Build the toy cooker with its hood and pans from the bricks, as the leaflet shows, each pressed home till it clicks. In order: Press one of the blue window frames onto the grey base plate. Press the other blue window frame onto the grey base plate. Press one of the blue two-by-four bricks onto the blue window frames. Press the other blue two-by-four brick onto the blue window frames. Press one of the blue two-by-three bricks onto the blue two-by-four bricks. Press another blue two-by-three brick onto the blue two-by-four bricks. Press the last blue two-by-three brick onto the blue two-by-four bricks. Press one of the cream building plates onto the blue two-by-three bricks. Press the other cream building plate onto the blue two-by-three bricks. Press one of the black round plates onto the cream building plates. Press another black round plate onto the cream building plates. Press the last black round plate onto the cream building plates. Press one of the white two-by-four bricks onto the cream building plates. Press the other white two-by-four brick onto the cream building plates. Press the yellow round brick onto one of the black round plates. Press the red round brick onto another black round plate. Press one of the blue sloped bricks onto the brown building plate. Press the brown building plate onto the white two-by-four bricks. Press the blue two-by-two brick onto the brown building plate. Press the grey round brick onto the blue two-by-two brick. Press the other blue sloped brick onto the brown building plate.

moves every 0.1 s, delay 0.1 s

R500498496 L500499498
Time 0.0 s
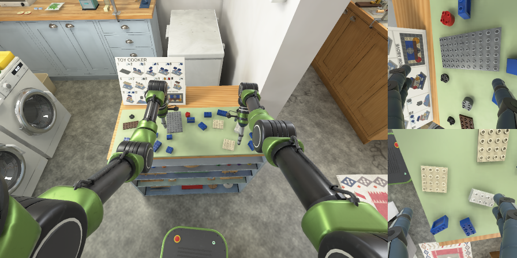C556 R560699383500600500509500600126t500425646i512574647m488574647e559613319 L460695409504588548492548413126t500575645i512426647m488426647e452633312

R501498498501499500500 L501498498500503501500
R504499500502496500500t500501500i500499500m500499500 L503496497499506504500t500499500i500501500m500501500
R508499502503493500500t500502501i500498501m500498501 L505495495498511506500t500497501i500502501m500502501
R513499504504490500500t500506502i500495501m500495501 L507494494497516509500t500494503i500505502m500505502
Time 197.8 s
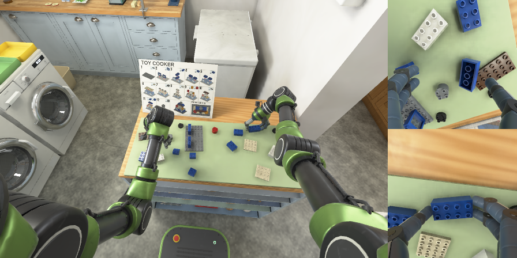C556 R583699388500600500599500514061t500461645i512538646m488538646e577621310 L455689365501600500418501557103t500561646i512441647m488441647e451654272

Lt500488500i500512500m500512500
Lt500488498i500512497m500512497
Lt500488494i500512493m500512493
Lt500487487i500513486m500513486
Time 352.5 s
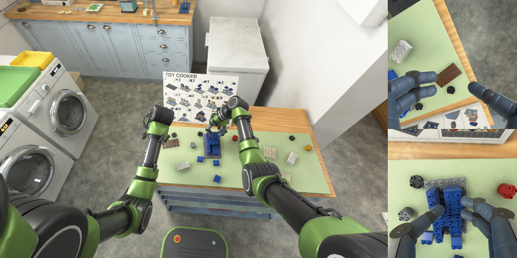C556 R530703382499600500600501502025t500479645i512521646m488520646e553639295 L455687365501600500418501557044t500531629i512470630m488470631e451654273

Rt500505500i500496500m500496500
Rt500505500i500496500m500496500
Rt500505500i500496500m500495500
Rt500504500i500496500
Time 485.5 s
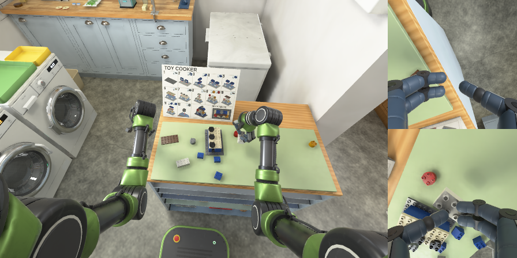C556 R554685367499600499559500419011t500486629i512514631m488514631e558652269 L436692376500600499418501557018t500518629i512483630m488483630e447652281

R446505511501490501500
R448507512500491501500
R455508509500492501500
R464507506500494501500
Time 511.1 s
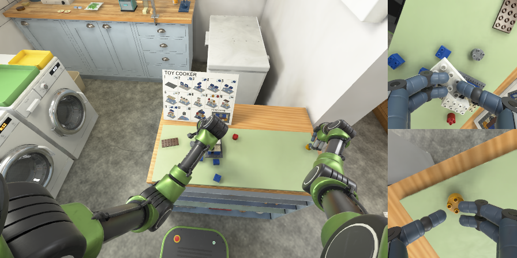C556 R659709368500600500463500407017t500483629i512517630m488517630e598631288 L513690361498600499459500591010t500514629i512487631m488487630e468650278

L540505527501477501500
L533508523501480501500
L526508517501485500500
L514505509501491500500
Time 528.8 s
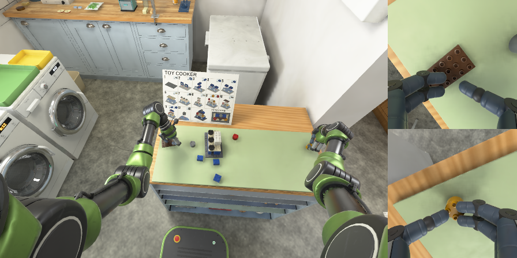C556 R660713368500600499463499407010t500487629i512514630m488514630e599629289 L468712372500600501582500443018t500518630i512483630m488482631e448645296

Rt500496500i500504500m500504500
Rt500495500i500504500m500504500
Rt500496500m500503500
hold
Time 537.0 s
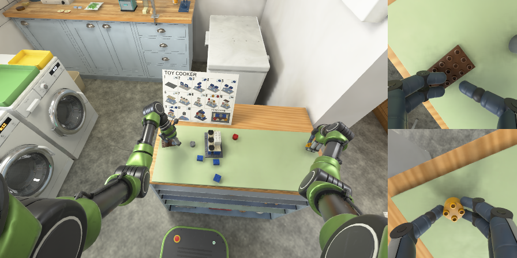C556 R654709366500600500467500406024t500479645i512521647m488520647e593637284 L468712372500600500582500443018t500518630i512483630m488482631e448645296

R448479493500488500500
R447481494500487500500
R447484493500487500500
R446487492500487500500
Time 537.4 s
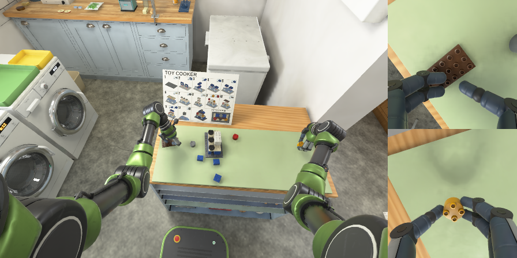C556 R639703364501600500479500402024t500479645i512521647m488520647e585644278 L468712372500600500582500443018t500518630i512483630m488482631e448645296

R444490491499487500500
R443492489499487501500
R442493488499487501500
R442493487500487500500
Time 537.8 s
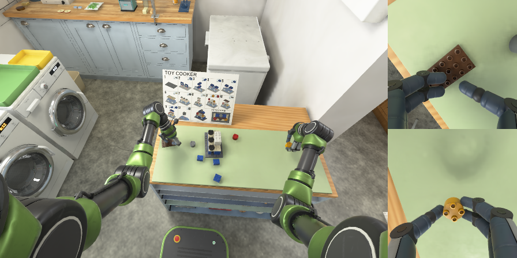C556 R618700361501600500496500400024t500479645i512521647m488520647e573651269 L468712372500600500582500443018t500518630i512483630m488482631e448645296

R442493487500487500500
R442492486500487500500
R443492486499487501500
R444493486499487501500
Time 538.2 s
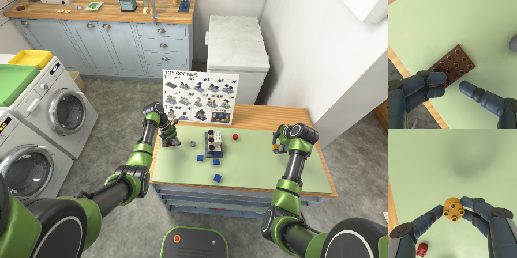C556 R602698357502600500509500400024t500479645i512521647m488520647e567654263 L468712372500600500582500443018t500518630i512483630m488482631e448645296

R445494488499487500500
R446494490500487500500
R446495491500486500500
R445495491500486501500
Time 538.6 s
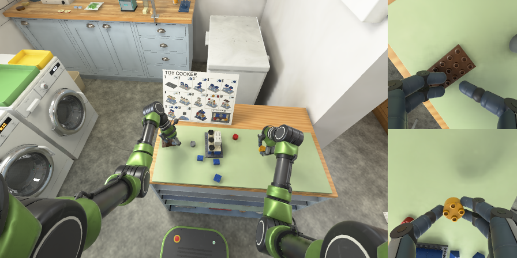C556 R581696353502600500526499403024t500479645i512521647m488520647e560656255 L468712372500600500582500443018t500518630i512483630m488482631e448645296

R444494492500487501500
R443494492499487500500
R442494494499487500500
R442496496500486500500
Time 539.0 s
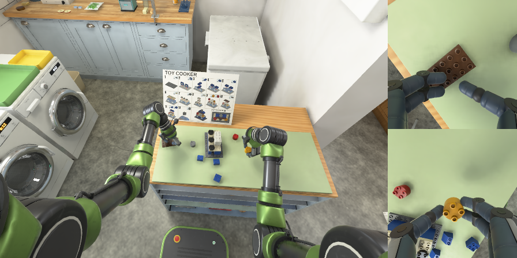C556 R562694351503600499541498409024t500479645i512521647m488520647e557657252 L468712372500600500582500443018t500518630i512483630m488482631e448645296

R441498499500486501500
R441500502500486501500
R443501506499487501500
R445502509499487500500
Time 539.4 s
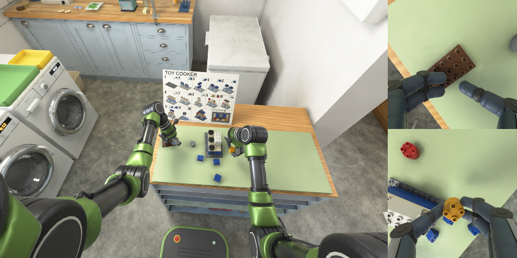C556 R542694352503600499555498416024t500479645i512521647m488520647e555656253 L468712372500600500582500443018t500518630i512483630m488482631e449645296

R447502512500487500500
R450504514500487500500
R461505516500489501500
R474507516500492501500
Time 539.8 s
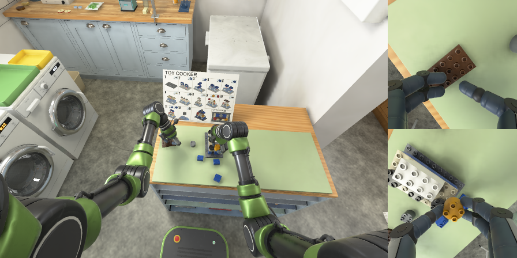C556 R526695357504600499566497425024t500479645i512521647m488520647e552655260 L468712372500600501582500443018t500518630i512483630m488482631e449645296

R487505511
R495502506
hold
hold
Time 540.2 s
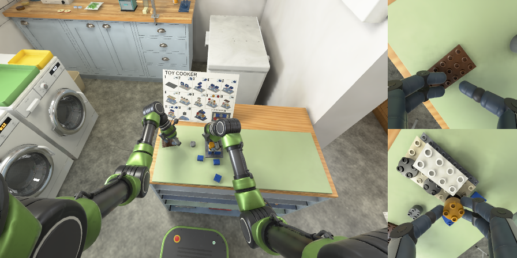C556 R522697360503600499569497428024t500479645i512521647m488520647e551654264 L468712372500600500582500443018t500518630i512483630m488482631e449645296

hold
hold
R501500499
R502500499
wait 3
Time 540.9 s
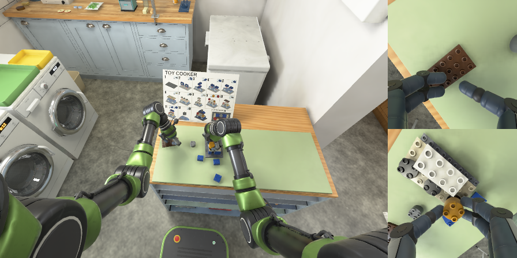C556 R523697360503600499569498428024t500479645i512521647m488520647e551654264 L468712372500600500582500443018t500518630i512483630m488482631e449645296

R501501499499499500500
R501503499499498500500
R501504499
R501504499
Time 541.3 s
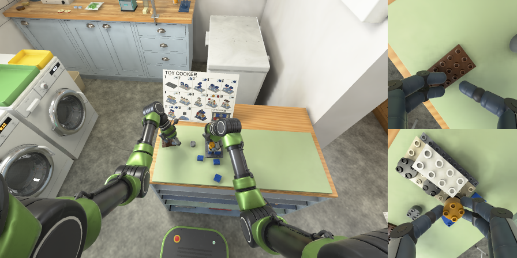C556 R523698360503600498570497429024t500479645i512521647m488520647e551654264 L468712372500600500582500443018t500518630i512483630m488482631e449645296

hold
R501501499
R501500499
Rt500505499i500493498
hold
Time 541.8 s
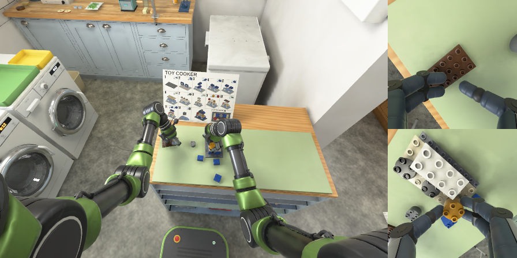C556 R523698360503600498570497429024t500479645i512521647m488520647e551654264 L468712372500600500582500443018t500518630i512483630m488482631e449645296

hold
R500500498
R500500498500501500500
hold
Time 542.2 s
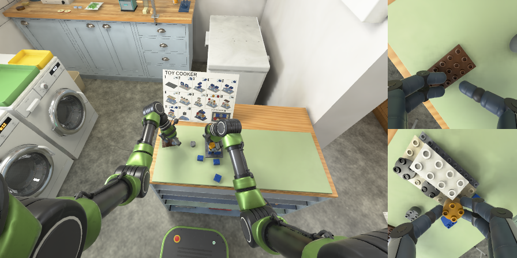C556 R523699360503600498570497429024t500479645i512521647m488520647e551654264 L468712372500600500582500443018t500518630i512483630m488482631e449645296

hold
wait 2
R500499498501500501500
R500500498
R501501498
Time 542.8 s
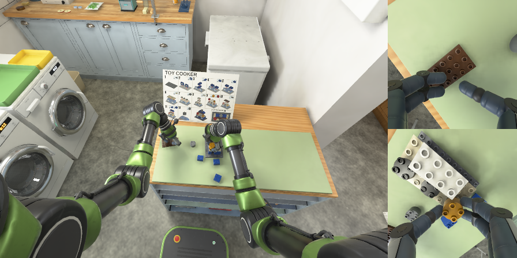C556 R523699360502600499570497428024t500479645i512521647m488520647e551654263 L468712372500600500582500443018t500518630i512483630m488482631e449645296

R500502499
R500502499
R500502499
hold
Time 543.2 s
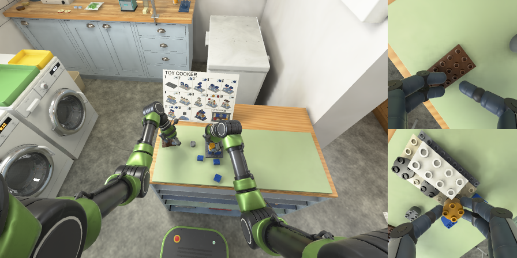C556 R523699360502600499570498428024t500479645i512520647m488520647e551654263 L468712372500600501582500443018t500518630i512483630m488482631e449645296

hold
Rt500503499i500497499m500498499
Rt500499500i500500501m500500501
Rt500498500i500502500m500502500
Rt500497500i500503500m500503500
Rt500496500i500504500m500504500
Rt500496500i500504500m500505500
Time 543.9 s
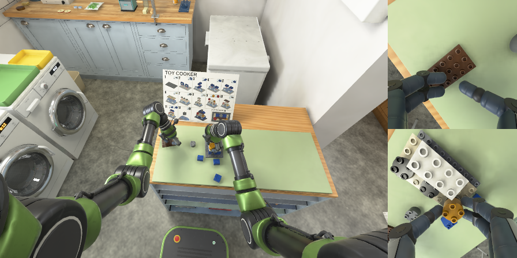C556 R523700360502600499570498428028t500477645i512522647m488521647e551654263 L468712372500600500582500443018t500518630i512483630m488482631e449645296

hold
hold
hold
hold
R500494499
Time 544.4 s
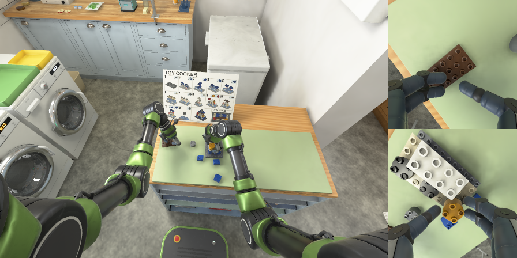C556 R523700360502600499570498428036t500473645i512526647m488526647e551654263 L468712372500600500582500443018t500518630i512483630m488482631e449645296

R499488500
R500482500500500501500
R500481500500499501500t500504500i500495500m500495500
R500485501t500505500i500494500
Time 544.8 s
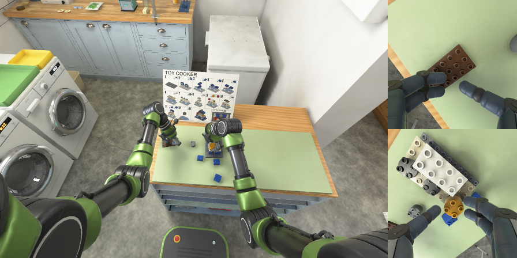C556 R523695360501600499570498429035t500473645i512525647m488525647e551654264 L468712372500600500582500443018t500518630i512483630m488482631e449645296

R499492501500499501500i500494500m500495500
Rt500505500i500494500m500495500
Rt500505500i500494500m500495500
R500499499t500505500i500494500m500495500
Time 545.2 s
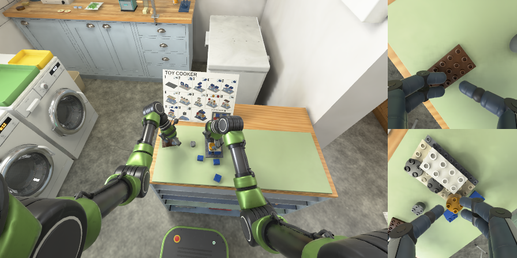C556 R523693360500600499571499429023t500479645i512519647m488520647e551654265 L468712372500600500582500443018t500518630i512483630m488482631e449645296

Rt500505500i500494500m500495500
Rt500505500i500494500m500495500
Rt500505500i500495500m500494500
Rt500505500m500495500
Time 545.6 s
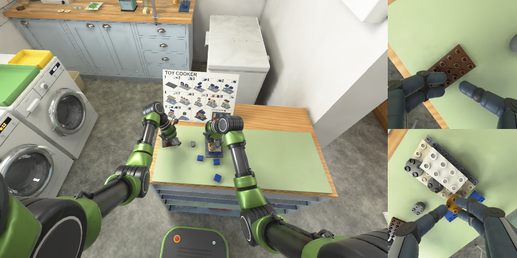C556 R523693360500600499571499429011t500485645i512512647m488514647e551654265 L468712372500600500582500443018t500518630i512483630m488482631e449645296

Rt500502499i500497499m500497499
R501498498501500501500t500504498i500495498m500496498
R501496498t500501500i500499499m500499500
R501496498
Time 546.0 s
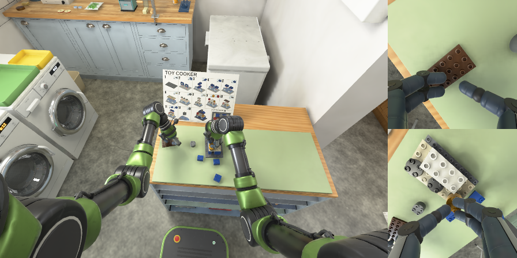C556 R523693360500600500571500429001t500490644i512508646m488509646e551654264 L468712372500600500582500443018t500518630i512483630m488482631e449645296

R501497498501501500500i500502501
hold
hold
R500499499500500500500
